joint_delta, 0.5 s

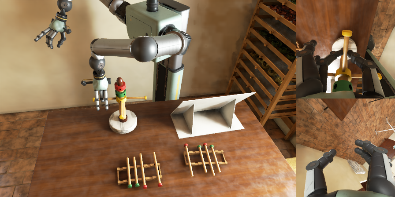R joints 146 58 -124 124 -73 5 135, 537 -295 403, 50 0 -87, 82 31 47, 48, tips 0 -34 145, 23 32 146, 0 31 147, -23 102 129. L joints 114 23 -113 114 -69 14 -124, 462 85 219, 0 0 -100, -55 -84 0, 7, tips 0 12 145, 23 -79 144, 0 -12 146, -23 -78 145. Torso joints 732. Base. Camera 832 913 1036, -47 -56 -68, -78 63 2

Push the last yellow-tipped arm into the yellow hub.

R500500500500500500500501t500500500i500500501m500500500r500500500 L503515503529498494513493t500491496i500500500m500515494r500500500 B500500500
